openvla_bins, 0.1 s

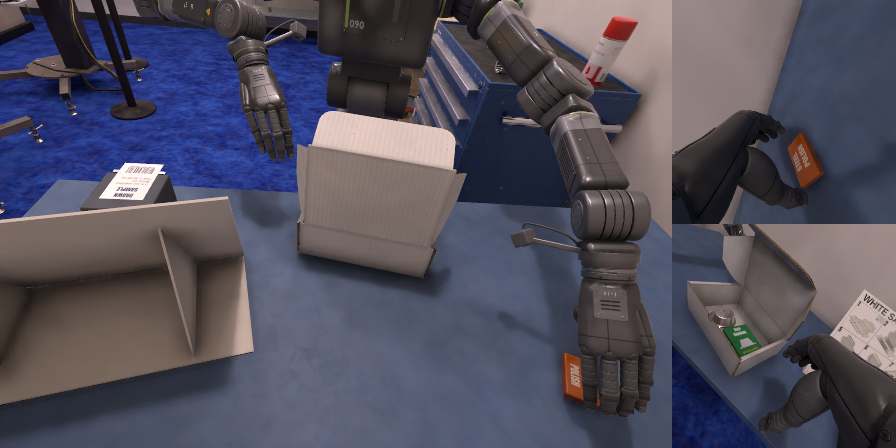R -108 -165 684, 10 77 63, 32 57 -76, 89, tips 15 -5 124, 21 99 126, 4 99 125, -12 99 121, -27 97 106. L 366 208 496, 29 82 49, 42 -57 71, 87, tips 15 3 124, 21 -99 125, 4 -100 125, -13 -101 122, -28 -100 105. Base. Camera 503, 8 -72 -69

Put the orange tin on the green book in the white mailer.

128 128 128 128 128 128 238 128 128 128 128 128 128 128 128 128 128 128 128 128 128 128 128 132 132 128 128 128 173 128 126 128 128 131 128 128 131 128 128 131 128 128 130 129 128 128 128
